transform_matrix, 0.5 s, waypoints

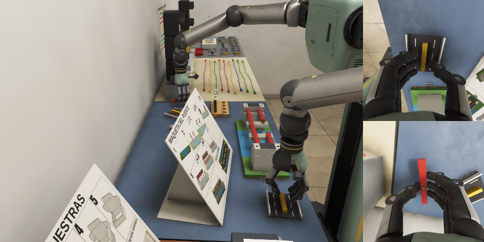R 630 -456 48, 0 0 -100, -27 96 0, 9, tips 0 -14 145, 23 13 146, 0 13 147, -23 12 146. L 347 375 60, 0 0 -100, 98 -19 0, 24, tips 0 22 145, 23 -20 146, 0 -20 147, -23 -20 146. Base. Camera 651 1081 636, -1 -90 -43, -100 3 -3
right matrix: -0.963 -0.270 0.004 0.630 -0.270 0.963 0.001 -0.456 -0.004 -0.001 -1.000 0.048; gripper: 0.009; thumb: 0.000 -0.014 0.145; index: 0.023 0.013 0.146; middle: 0.000 0.013 0.147; ring: -0.023 0.012 0.146
left matrix: 0.191 0.982 -0.001 0.347 0.982 -0.191 0.001 0.375 0.001 -0.001 -1.000 0.060; gripper: 0.024; thumb: 0.000 0.022 0.145; index: 0.023 -0.020 0.146; middle: 0.000 -0.020 0.147; ring: -0.023 -0.020 0.146
base: 0.000 0.000 0.000

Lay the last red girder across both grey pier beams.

right matrix: -0.914 -0.405 -0.007 0.599 -0.405 0.914 0.000 -0.407 0.006 0.003 -1.000 0.120; gripper: 0.000; thumb: 0.000 0.002 0.137; index: 0.023 0.006 0.144; middle: 0.000 0.004 0.143; ring: -0.023 0.004 0.143
left matrix: 0.191 0.982 -0.001 0.347 0.982 -0.191 0.000 0.375 0.000 -0.001 -1.000 0.060; index: 0.023 -0.019 0.146
